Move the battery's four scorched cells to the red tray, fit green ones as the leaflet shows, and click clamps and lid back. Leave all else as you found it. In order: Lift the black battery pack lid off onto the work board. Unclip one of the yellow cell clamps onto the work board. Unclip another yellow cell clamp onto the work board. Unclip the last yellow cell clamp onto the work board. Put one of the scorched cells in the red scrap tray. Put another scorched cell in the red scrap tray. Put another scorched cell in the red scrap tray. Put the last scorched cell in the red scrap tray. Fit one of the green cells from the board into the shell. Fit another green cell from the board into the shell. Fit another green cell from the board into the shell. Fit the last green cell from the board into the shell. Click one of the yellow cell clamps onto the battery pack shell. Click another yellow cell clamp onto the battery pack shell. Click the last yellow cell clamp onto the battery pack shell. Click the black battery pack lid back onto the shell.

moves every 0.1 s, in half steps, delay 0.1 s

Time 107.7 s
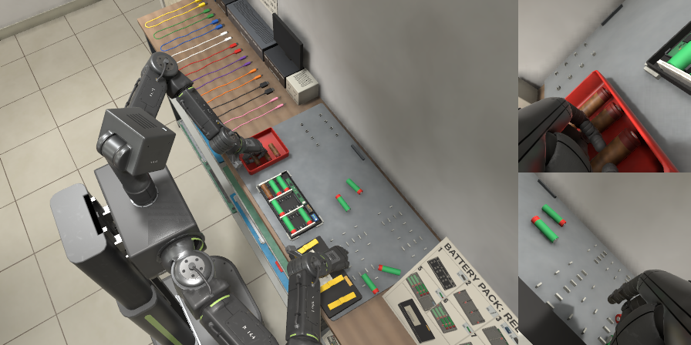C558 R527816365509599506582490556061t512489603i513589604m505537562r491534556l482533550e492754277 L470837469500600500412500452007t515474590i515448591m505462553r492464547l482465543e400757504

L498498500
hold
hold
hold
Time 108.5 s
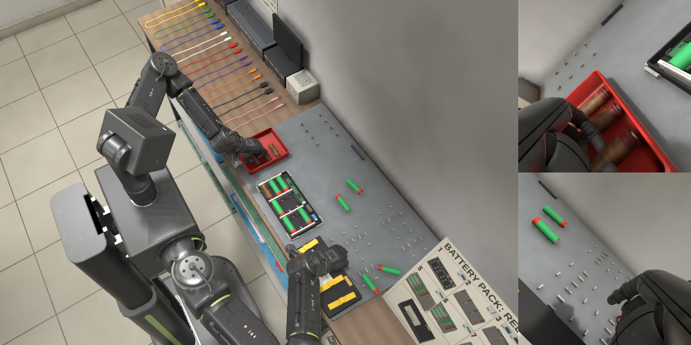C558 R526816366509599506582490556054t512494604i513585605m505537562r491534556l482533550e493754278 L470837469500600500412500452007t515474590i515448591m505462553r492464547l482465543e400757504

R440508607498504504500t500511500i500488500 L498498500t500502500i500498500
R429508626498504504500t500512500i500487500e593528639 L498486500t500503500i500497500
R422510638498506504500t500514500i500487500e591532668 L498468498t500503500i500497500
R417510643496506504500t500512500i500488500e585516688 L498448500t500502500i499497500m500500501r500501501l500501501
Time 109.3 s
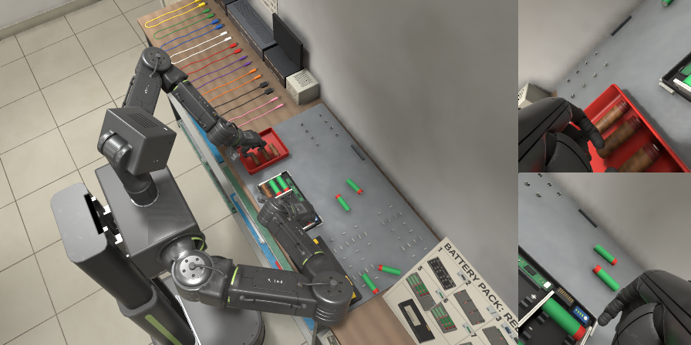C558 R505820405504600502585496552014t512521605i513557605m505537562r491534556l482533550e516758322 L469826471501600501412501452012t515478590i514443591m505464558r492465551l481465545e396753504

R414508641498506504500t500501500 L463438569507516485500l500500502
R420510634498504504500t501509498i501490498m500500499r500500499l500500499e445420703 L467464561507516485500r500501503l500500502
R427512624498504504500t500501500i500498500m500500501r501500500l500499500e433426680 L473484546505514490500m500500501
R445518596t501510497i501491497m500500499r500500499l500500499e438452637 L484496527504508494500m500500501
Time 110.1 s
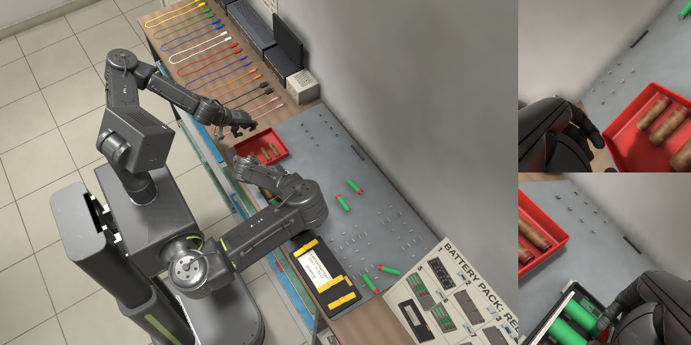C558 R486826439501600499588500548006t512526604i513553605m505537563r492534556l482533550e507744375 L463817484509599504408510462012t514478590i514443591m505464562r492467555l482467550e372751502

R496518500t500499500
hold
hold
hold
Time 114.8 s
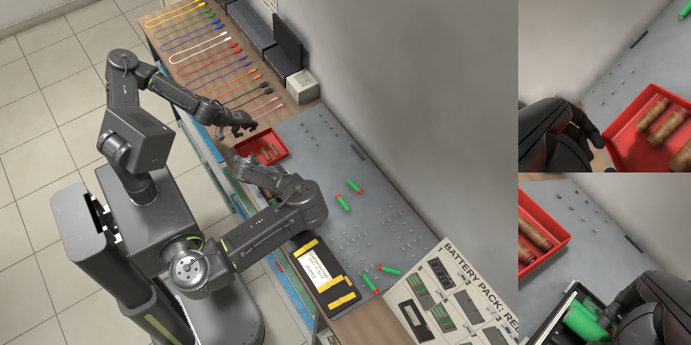C558 R486826439500600500588501548006t513526604i513552605m505538552r491535547l482535543e507745375 L463817484509599504408510462012t514478590i514443591m505464562r492467555l482467550e372751502

R537458427e522432440 L514504453497498508500t500500501m500500501
R556470397502496496500e535444407 L526508426495496512500t500502501m500500501r500500501l500500501
R569480374502496496500e541460381 L537510401493494517500
R576486362502496496500e543476354 L543510378492492521500
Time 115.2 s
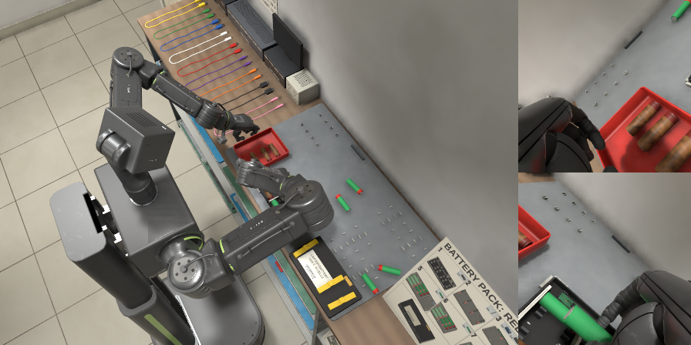C558 R491820430501600501587499549006t513526604i513552605m505538552r491535547l482535543e509735367 L465818479506600502408507461010t514477590i514444591m505463562r492466555l482467550e379750504

R577490356502496496500 L544512364490490523500
R577490354502494496500 L547512356488490525500e693492473
R575490354502494496500e511512299 L547514354488492525500e695488455
R575488354502494496500e491546270 L546518362488492523500e684476438
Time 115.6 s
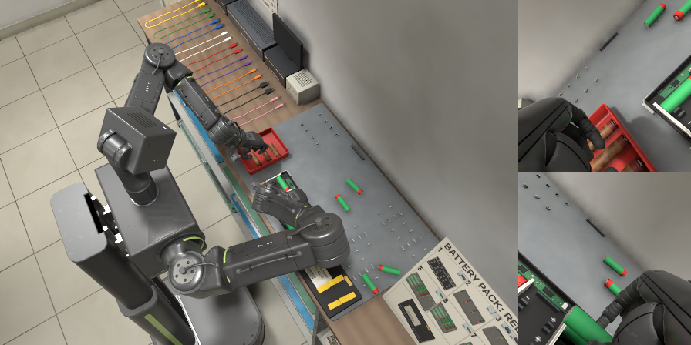C558 R503818409503600502586496551006t513526604i513552605m505538552r491535547l482535543e515732343 L472820459495600497410494457011t514478590i514444591m505463562r492466555l482467550e405749504

R575488354504496494500e463574252 L539524377490494521500e663472429
R575488354504496494500e431584255 L529534410493494515500e620486439
R575488356504496494500e403580275 L518540442495496510500e577506454
R568490368502496494500e392568314 L508540471e540516477
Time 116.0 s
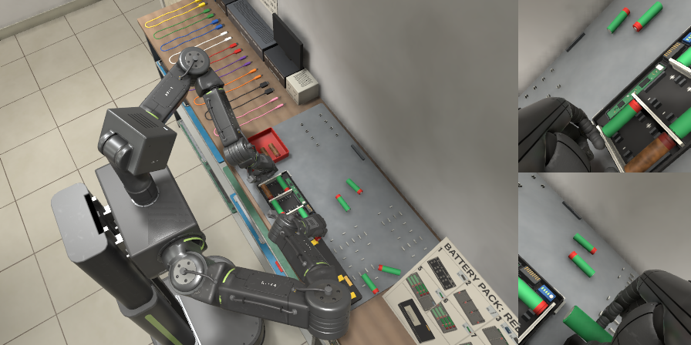C558 R515816387505600504584493554006t513526604i513552605m505538552r491535547l482535543e512740306 L478823439483598491413481454011t514478590i514444591m505463562r492466555l482467550e431745494

R560494387 L501536490
R544500414500498496500 L498528498
R532508441 L498520502
R516508467 L498512500
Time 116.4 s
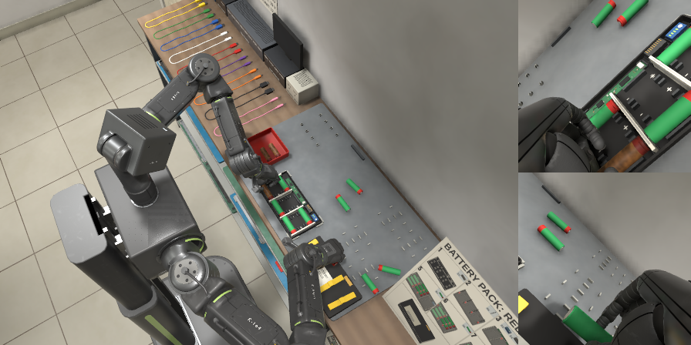C558 R525815368508600505583491555006t513526604i513552605m505538552r491535547l482535543e496749281 L479829436481598490414478453011t514478590i514444591m505463562r492466555l482467550e436748490

R507506485500500498500 L498506500
hold
hold
hold
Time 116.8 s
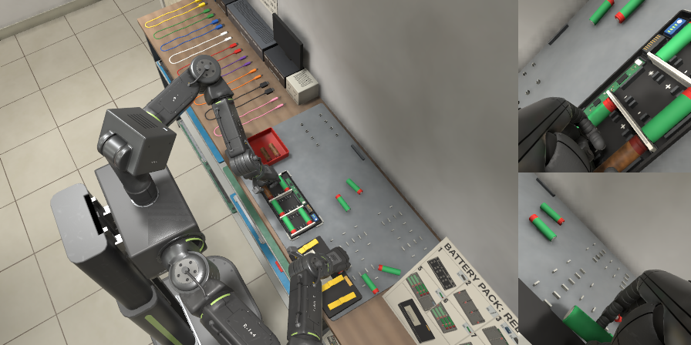C558 R528816364508599506582490556006t513526604i513552605m505538552r491535547l482535543e492750278 L479831436481598490414478453011t514478590i514444591m505463562r492466555l482467550e436749490

hold
hold
R496498502 L496500502
R496498504
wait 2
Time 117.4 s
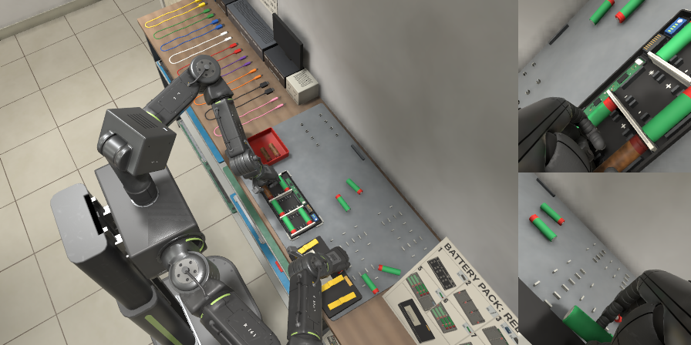C558 R528816364508599505582490556006t513526604i513552605m505538552r491535547l482535543e493750278 L479831436481598490414478453011t514478590i514444591m505463562r492466555l482467550e436749490

hold
hold
L498512502
L498526502
L498536502
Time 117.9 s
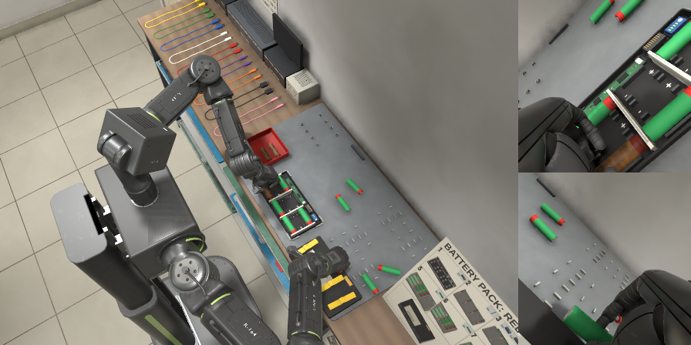C558 R528816364509599505582490556006t513526604i513552605m505538552r491535547l482535543e493750278 L479832436481598490414478453011t514478590i514444591m505463562r492466555l482467550e436749490

L498538502
L498528502
L498516500
hold
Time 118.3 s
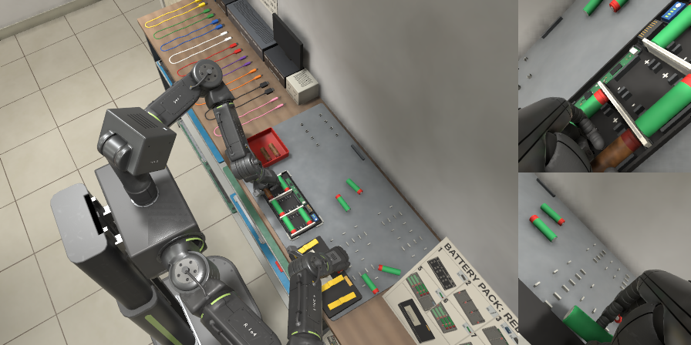C558 R528816364508599505582490556006t513526604i513552605m505538552r491535547l482535543e493750278 L479837436481598490414478453011t514478590i514444591m505463562r492466555l482467550e437753490

hold
hold
Lt500497500i500502500
Lt500495500i500505500
L498500500
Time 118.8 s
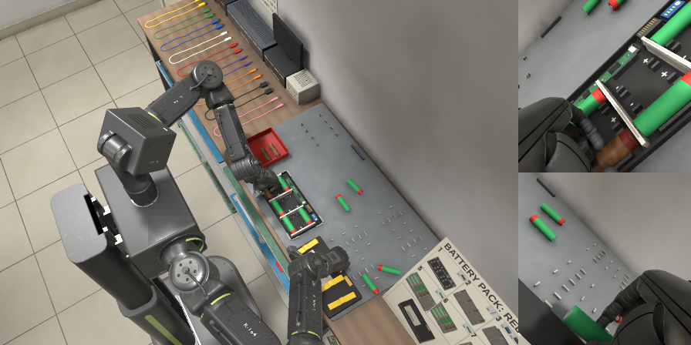C558 R528816364508599505582490556006t513526604i513552605m505538552r491535547l482535543e493750278 L479838436481598490414478453010t514477590i514445591m505463562r492466555l482467550e437754490

Li500505500
Lt500502499i500501499
L496502500t500499498i500503498m500500499r500500499l501500499
Lt501496498i501505497m500500497r500500497l501500498
Lt501494498i501506497
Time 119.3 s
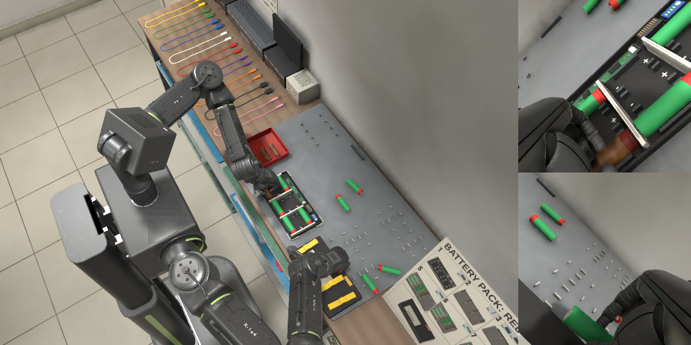C558 R528816364508599505582490556006t513526604i513552605m505538552r491535547l482535543e493750278 L479838436481598490414478453007t514475590i515447591m505464562r492466555l482467550e437754490

Li501507497m500500497l501500498
L496496500m500500497r500500498l500500498
L496490500r500500498
L496474500m500500497r500500498l500500498
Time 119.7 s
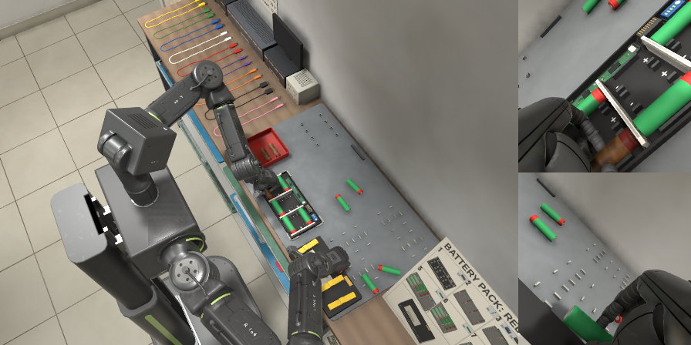C558 R528816364508599505582490556006t513526604i513552605m505538552r491535547l482535543e493750278 L479838436481598490414478453006t515474590i515447591m505463558r492466553l483467548e437754490

L496458500r500500498l500500498e498470502
L498450500
L498452500m500500498r500500498l500499498
L500466500
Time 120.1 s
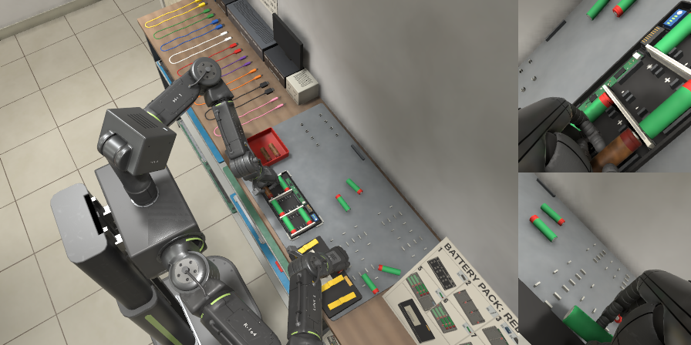C558 R527816364509599505582490556006t513526604i513552605m505538552r491535547l482535543e493750278 L479833436481598490414478453006t515475590i515448591m505463555r492466550l482467545e436751490

hold
L498490500m500499499r500499499l500499499
hold
hold
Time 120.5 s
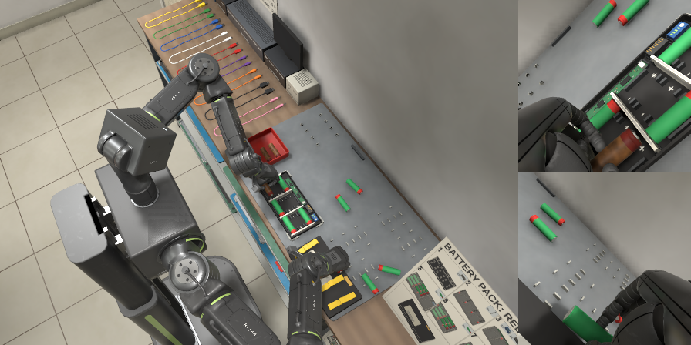C558 R528816364509599505582490556006t513526604i513552605m505538552r491535547l482535543e493750278 L479829436481598490414478453006t515475590i515448591m505463554r492466549l482466544e436748491

hold
L497488512502500498500t500494497m500500499r499499499l500500499
L496480528502500496500
L492478559504500494500
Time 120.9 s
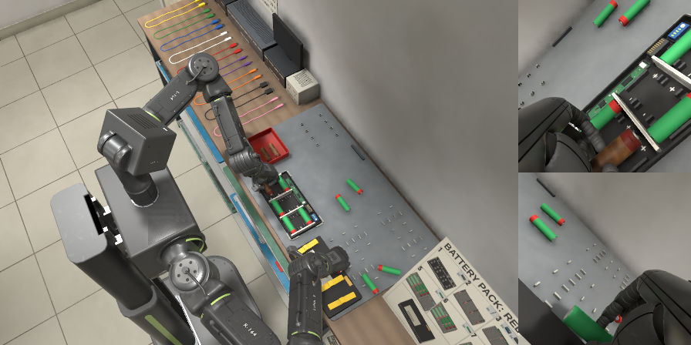C558 R528816364508599506582490556006t513526604i513552605m505538552r491535547l482535543e493750278 L479828437481598490414479453007t515475590i515448591m505462553r492465548l482465543e435748491

L491484587505500490500e427484540
L487492617507500487500e403484547
L487496639509500485500e380500551
L485498652509500483500e363514549
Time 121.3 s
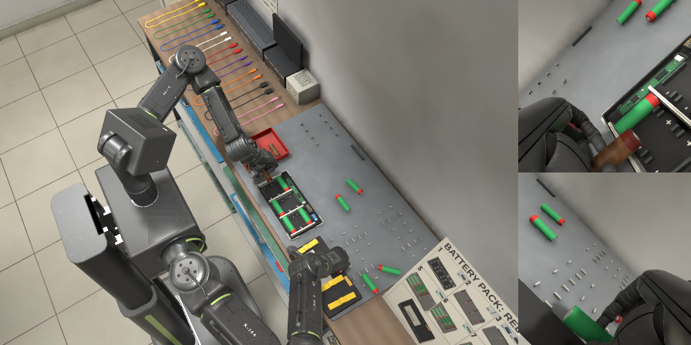C558 R528816364508599506582490556006t513526604i513552605m505538552r491535547l482535543e493750278 L478826450486599492413484453007t515475590i515448591m505463552r491465547l482465543e425745497

L486498656511500483500e359526541
L485504652511500483500e372532528
L487516639511498483500
L488536605509498487500
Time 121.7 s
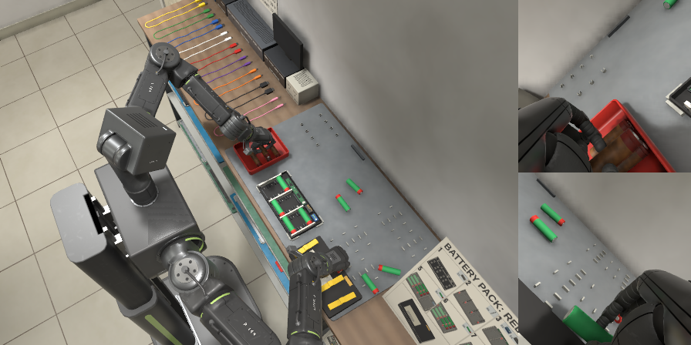C558 R527816365508599505582490556006t513526604i513552605m505538552r491535547l482535543e493750278 L477826474495600497412494453007t515475590i515448591m505463552r491465547l482465543e405748503

L491552571
L497558536504500496500
L499552516
L498536504
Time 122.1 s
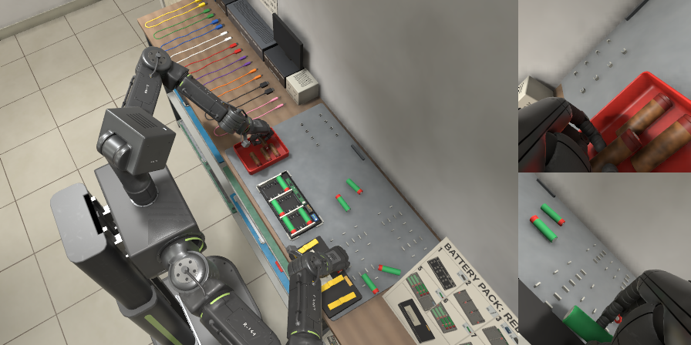C558 R527816365509599505582490556006t513526604i513552605m505538552r491535547l482535543e493750278 L476834486499600500412499452007t515475590i515448591m505463552r491465547l482465543e396752504

hold
hold
hold
hold
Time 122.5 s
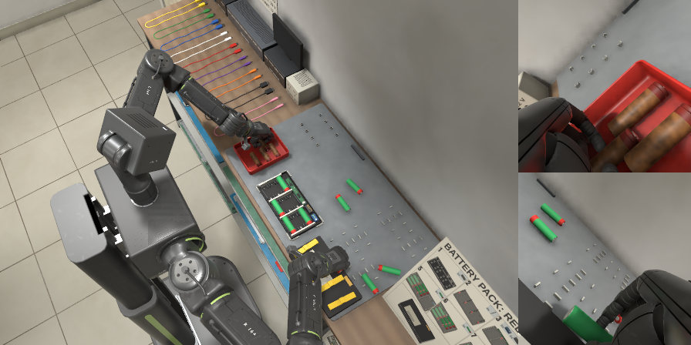C558 R527816365509599505582490556006t513526604i513552605m505538552r491535547l482535543e493750278 L476837486500600500412500452007t515475590i515448591m505463552r491465547l482465543e397755504

hold
hold
R484500523502500502500 Lt500497499i501503499
R470502550502502504500 Lt501500500i500501500
R450504584502502506500t501512496r500501499 Lt500501500i500499500
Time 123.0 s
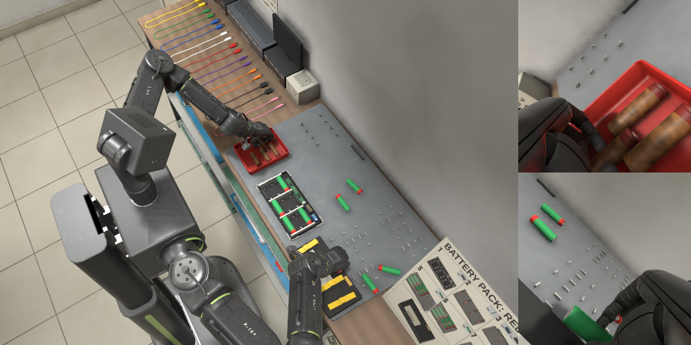C558 R527816365508599506583490556006t513526604i513552605m505538552r491535547l482535543e493750278 L476837486500600500412500452007t515475590i515448591m505463552r491465547l482465543e397755504

R438506609502504506500 L500496500t500502500i500498500
R426508628505504508500 L498482500t499503500i499497500
R418508639505504508500 L498464500t499503500
R417508643505504510500e576518677 L496446498i499497500m500501503r500501502l500500501
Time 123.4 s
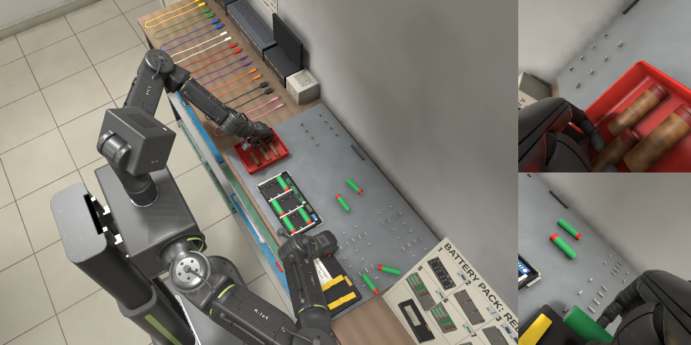C558 R519817380505600507584492554006t513527604i513552605m505538552r491536547l482535543e505750293 L477837486500600500412500452010t515476590i515446591m505463552r491465547l482465543e397754504

R415508645505504510500e560520684 L494434498i500498500m500501506r500501505l501502505
R413508647505504510500e543504697 L480422496502502498500m500501507l500501504
R413508649507504510500e524478711 L461416493502506496500i500499500m500500506l501502503e434472499
R413508647507504510500e499446719 L443420488505512490500m500500504r500500502l501501502
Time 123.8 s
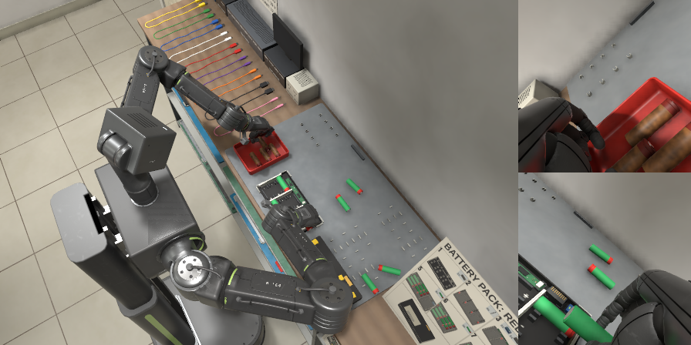C558 R507819402500600509585495552006t513527604i513552605m505538552r491536547l482535543e517752321 L476828486500600500412500452012t514479590i514443592m505464557r491466551l482467546e393751505

R413506645507504508500e478436710 L431436485507516485500m500500503l501501502
R418508635505504508500e458444692 L437462487507516485500r500500502
R425508622505504508500e450472660 L451482488505514490500l500500501
R441514595 L469496490r500500502l500500501
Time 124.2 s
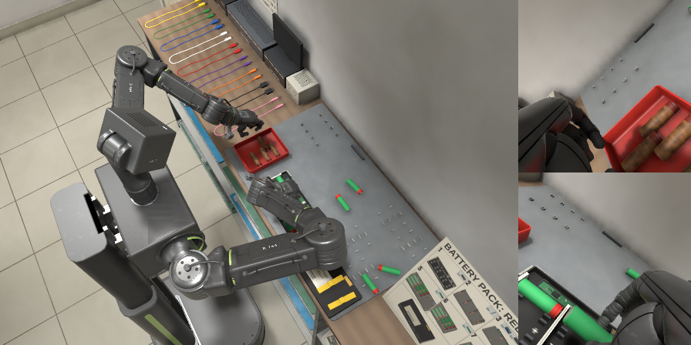C558 R494821426496599512587498550006t513527604i513552605m505538552r491536547l482535543e515745354 L467817485507600503409507458013t514479590i514443592m505464562r491466553l482468548e377750503

R457520569 L485500493
R477526540502502504500 L496500494500502498500
R489526519
R494522504
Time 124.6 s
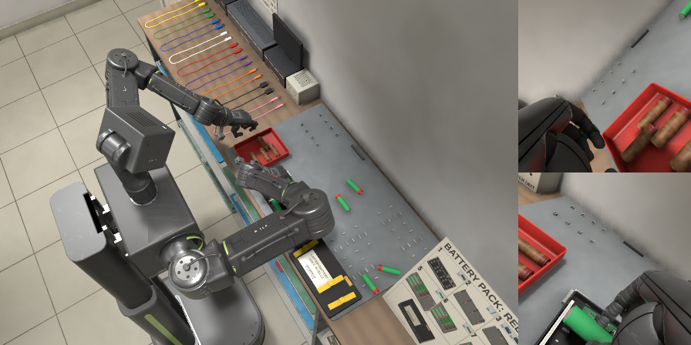C558 R486824439493599513588500548006t513527604i513552605m505538552r491536547l482535543e510745369 L463817484509599504408510462013t514479590i514443592m505464562r491466555l482468549e372750502

R498516498
hold
hold
hold
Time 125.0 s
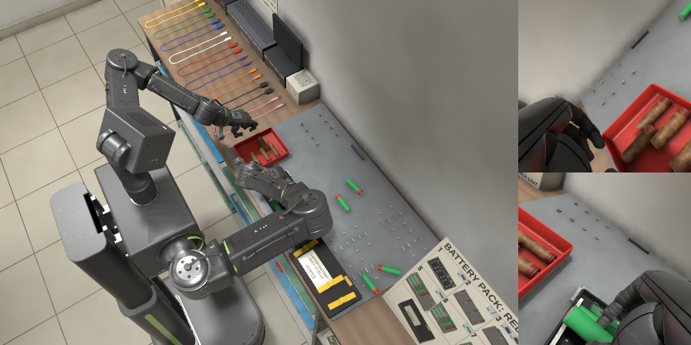C558 R485827440493599513588500548006t513527604i513552605m505538552r491536547l482535543e509748370 L463817484510599504408510462013t514479590i514443592m505464562r491466555l482468549e372750502

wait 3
R500500496 L500498496
R500500494 L500496494
hold
Ll500500501
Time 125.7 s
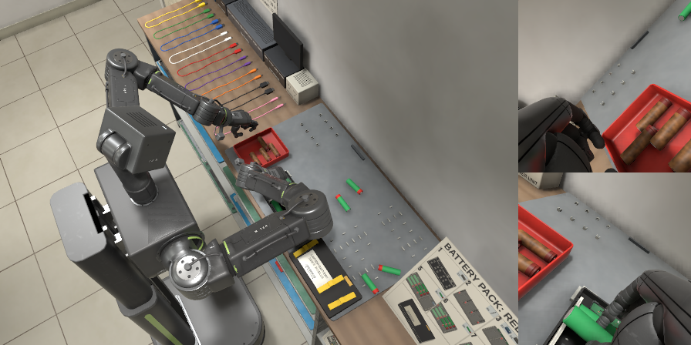C558 R485827440493599513588500548006t513527604i513552605m505538552r491536547l482535543e509748370 L463816484510599504408510462013t514479590i514443592m505464562r491466555l482468549e372750502

R500498496
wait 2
R504506498
R506514498500500498500
R506518496
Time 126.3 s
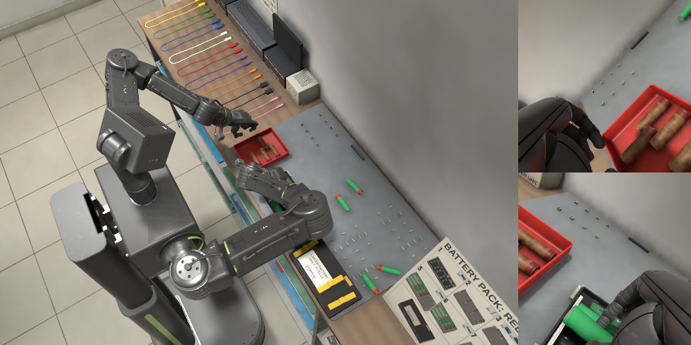C558 R486828440493599513588500548006t513527604i513552605m505538552r491536547l482535543e510748370 L463816484510599504408510462013t514479590i514443592m505464562r491466555l482468550e372750502

R504516494e498508504 L500500498
R501512492e498504502
R503506490
R503502490
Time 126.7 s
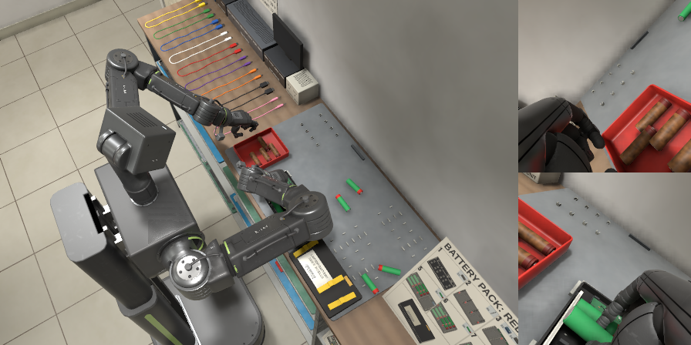C558 R486830439493599513588500548006t513527604i513552605m505538552r491536547l482535543e510750370 L463816484510599504408510462013t514479590i514443592m505464562r491466555l482468550e372751502

R505502490
R503504492496500496500
R500506496490500495500
R498508498483500491500
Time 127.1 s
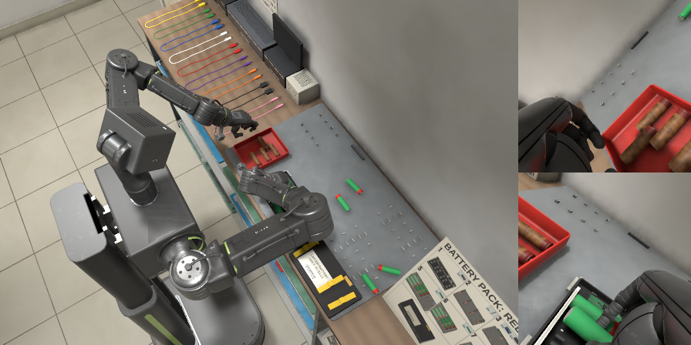C558 R487831438494599512588499548006t513527604i513552605m505538552r491536547l482535543e510750369 L463816484510599504408510462013t514479590i514443592m505464562r491466555l482468550e372751502

R496508500481502489500
R496508502483502489500
R496508504487500493500
R498510502492500495500
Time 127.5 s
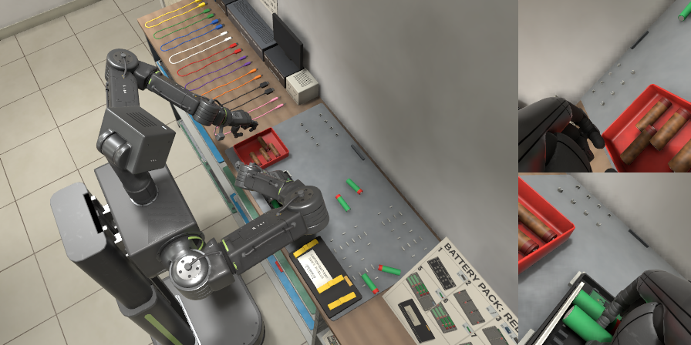C558 R487832438499600503588500547006t513527604i513552605m505538552r491536547l482535543e507750374 L463817484510599504408510462013t514479590i514443592m505464562r491466555l482468550e372751502

R498512500
R500512498
R500510498
hold
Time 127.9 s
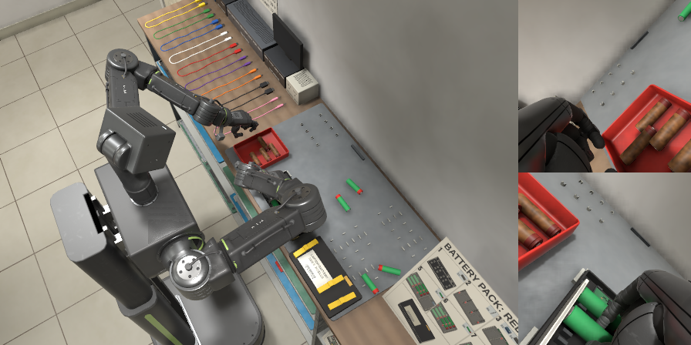C558 R487834438501600500588499547006t513527604i513552605m505538552r491536547l482535543e506751376 L463816484510599504408510462013t514479590i514443592m505464562r491466555l482468550e372751502

hold
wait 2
Rt501509498i501492498
Rt500503499i500497499
Rt500499500i500501500
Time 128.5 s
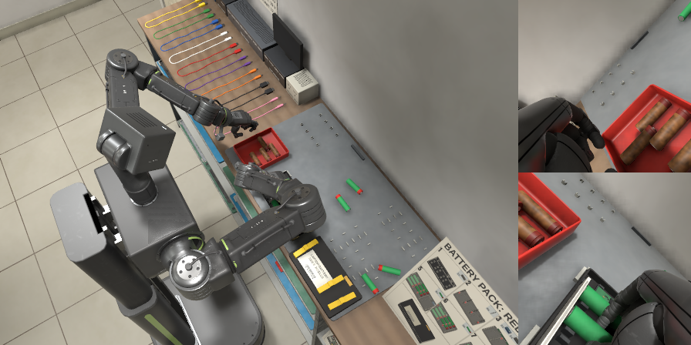C558 R487835438501600500588499547006t513526604i513552605m505538552r491536547l482535543e506751376 L463816484510599504408510462013t514479590i514443592m505464562r491466555l482468550e372751502

Rt500499500
Rt500499500i500502500
hold
R500498498
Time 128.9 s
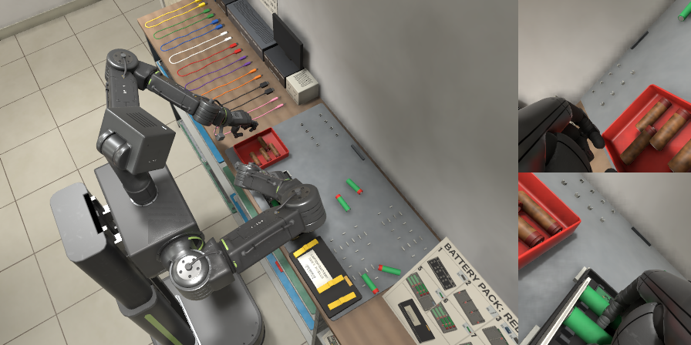C558 R487835438501600500588499547009t513524604i513553605m505538552r491536547l482535543e506751376 L463816484510599504408510462013t514479590i514443592m505464562r491466555l482468550e372751502

R500486498e500484502
R500470498t500501499
R500456498i500502500
R498448496i500501500m500499502r500500501l500500501
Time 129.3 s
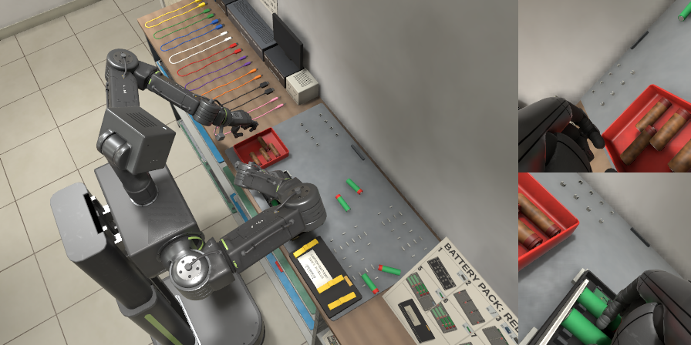C558 R487834439501600500588499547009t513524604i513554605m505538552r491536547l482535543e506750376 L463816484510599504408510462013t514479590i514443592m505464562r491466555l482468550e372751502

R500448496t500499500m500499505r500499503l500499503e502458494
R498454498t500499501m500499507r500497504e498456498
R500468498i499500500m500499506r500498505l501498505e496464500
Rm500501503r500499503l500500503
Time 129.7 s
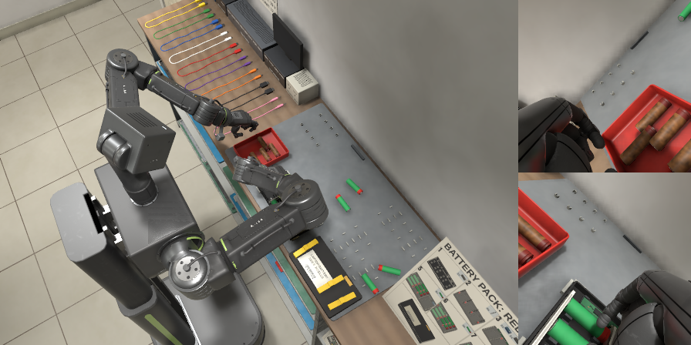C558 R487826438501600500588499547009t513524604i513555605m505537557r491535549l482534545e506744375 L463816484510599504408510462013t514479590i514443592m505464562r491466555l482468550e372751502

Rm500500502
Rm500500502r500500502l500500501
Rm500500502l501499502
Rm500500502
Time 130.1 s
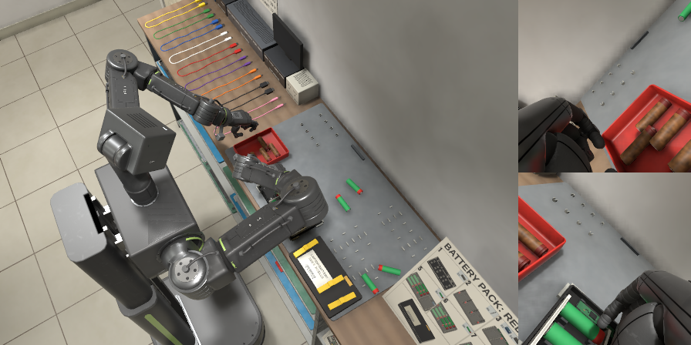C558 R487824438501600500588499547010t513523605i513555605m505536561r491534554l482533549e506741375 L463816484510599504408510462013t514479590i514443592m505464562r491466555l482468550e372751502

Rr500500501l500500501
Rt500496501i500505502r500500501
Rt499486502i499516502
Rt500475501i500527500
Rt500471498i500528497
